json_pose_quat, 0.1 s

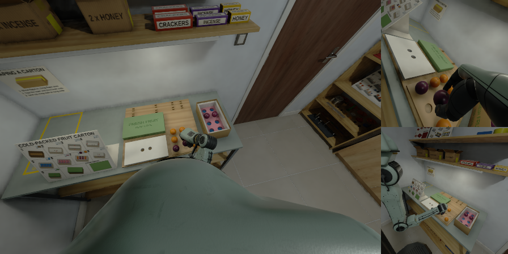R 474 -59 116, 13 7 -99, 85 51 15, 25, tips 20 25 149, 20 85 150, 8 53 77, -13 50 68. Base. Head -12 57. Camera 98 -14 890, 53 -11 -84, -20 -98 0
{"arm": {"position": [0.474, -0.059, 0.116], "rotation": [0.039, 0.492, 0.867, 0.062], "gripper": 0.025, "thumb": [0.020, 0.025, 0.149], "index": [0.020, 0.085, 0.150], "middle": [0.008, 0.053, 0.077], "ring": [-0.013, 0.050, 0.068]}, "base": [0.000, 0.000, 0.000], "head": [-0.203, 0.999]}

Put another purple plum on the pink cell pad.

{"arm": {"position": [0.483, -0.071, 0.154], "rotation": [0.037, 0.492, 0.868, 0.062], "gripper": 0.010, "thumb": [0.020, 0.034, 0.147], "index": [0.021, 0.077, 0.149], "middle": [0.008, 0.054, 0.076], "ring": [-0.013, 0.052, 0.067]}, "head": [-0.205, 0.999]}
